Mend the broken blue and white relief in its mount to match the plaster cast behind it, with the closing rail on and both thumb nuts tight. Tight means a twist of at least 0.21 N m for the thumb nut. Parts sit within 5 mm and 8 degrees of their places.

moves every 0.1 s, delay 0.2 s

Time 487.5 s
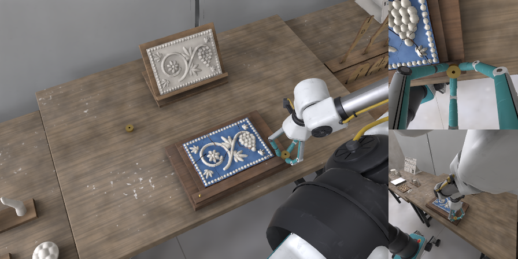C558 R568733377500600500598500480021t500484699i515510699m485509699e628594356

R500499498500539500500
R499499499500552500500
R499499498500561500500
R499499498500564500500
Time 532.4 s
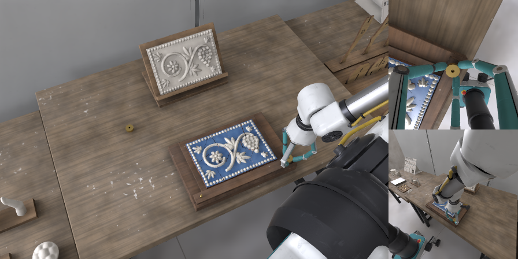C558 R570733374500600500531500405026t500479699i518507699m489513698e624587359

Rt500499500i502502500m495500501
Ri501503500m494499501
Ri501503500m494499501
Rt500499500
Rm498499500
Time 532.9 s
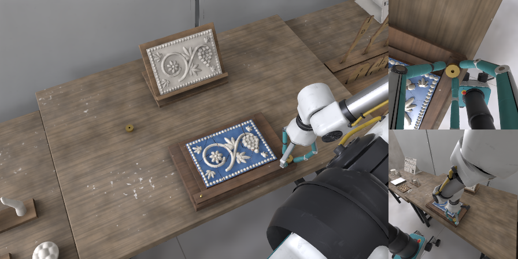C558 R570733374500600500531500405032t500476699i521510699m484514699e624587359

hold
Rm499499500
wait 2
R500498499500486500500
R500498500500475500500t500502500i498499500m502499500
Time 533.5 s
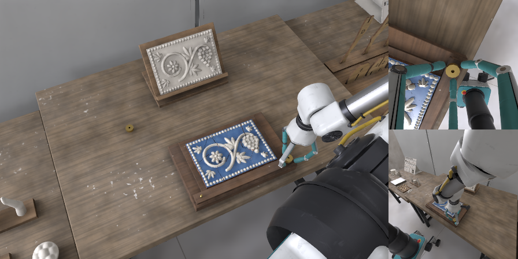C558 R570733374500600500531500405035t500476699i521512699m479512699e624587359

R500498500500476500500t500504500i496498500m503498500
Rm503498500
Rt500504500i496498500m503498500
R500499498501499500500t500504500i496498500m503498500
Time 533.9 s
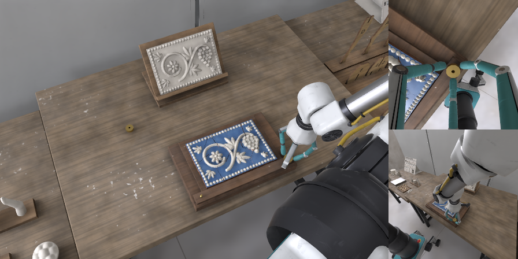C558 R570733374500600500551500414030t500478699i519510699m482510699e624587360

Rt500502499i496498499m503498499
Rt500513495i482490493m517490493
Rt500526489i467481483m533481484
R499499499t500534485i457475476m542476477
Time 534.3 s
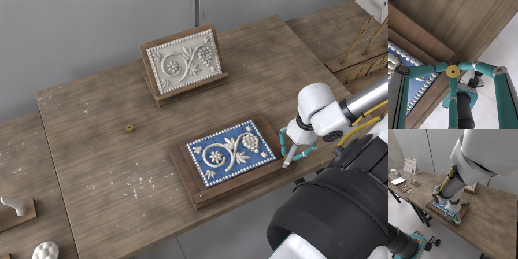C558 R570733374500600501553500415024t500481699i516509699m484509699e624587360

hold
R499498499500501500500i459475476
R499498498500506500500m539474477
R499498498500512500500
R499498498500516500500
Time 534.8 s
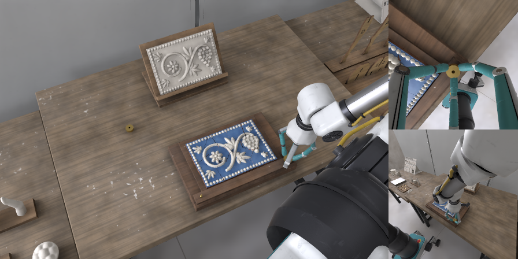C558 R570733374500600501553500415019t500484697i514509698m487509698e624587360

R499498499500517500500m537473478
R500498499500517500500
R500498499500517500500i456478476m534471478e503502497
R501498499500512500500i455480476m532470478
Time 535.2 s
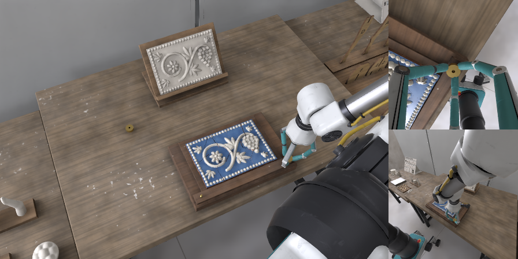C558 R570733374500600500539500408020t500484697i516507698m489511698e624587360

Rm531468479
hold
Ri453483476m529466479
hold
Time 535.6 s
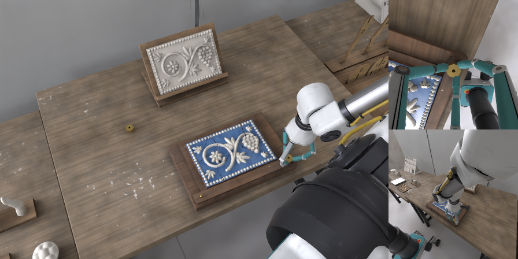C558 R569733374500600500525500403020t500484697i518505698m492512697e625588359

Ri452484476m528465479
R501498499501504500500t501532487m528464479
R501498499501508499500
R502498499500511499500t501532487i451485476m527462479
R502499499500511500500t501532486i450485475m530469479
R502499496t501530487m528497489
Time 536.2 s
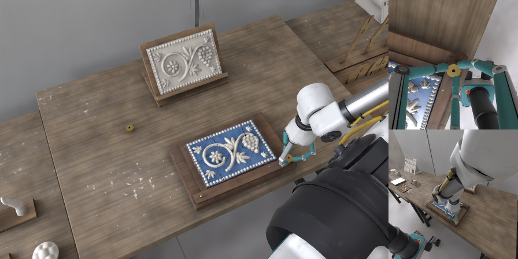C558 R569733374500600501522500402019t500484697i518505699m488506697e625588359

Rt500520492i473480484m524505492
Rt500512496i483485490m516510498
Rt500505499i490489495m508514502
R492497493499500501500t500501500i494494497m503517504
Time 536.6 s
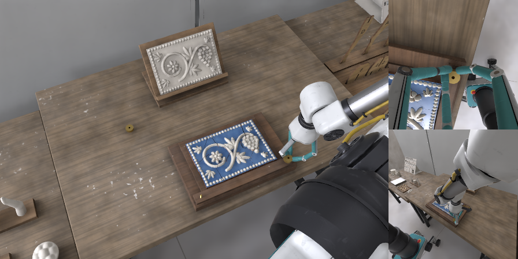C558 R572734376501600501512501401011t500491695i507508697m494485691e625588359

Rt500498501i497496499m499519505
Rt500496501i499498499m497520505
Rt500494502i500500499m495521506
Rt500496501i499500499m493509504
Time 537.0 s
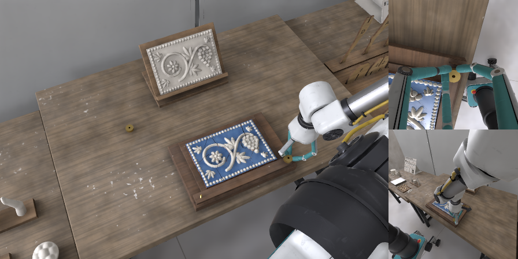C558 R572733376501600501512501401013t500490696i510508698m493486692e625587359

Rt500502499i496499499m499502501
Rt500504498i495499499m501497499
Rt500503499i496500499m501498499
Rt500502499i497501499m500500499
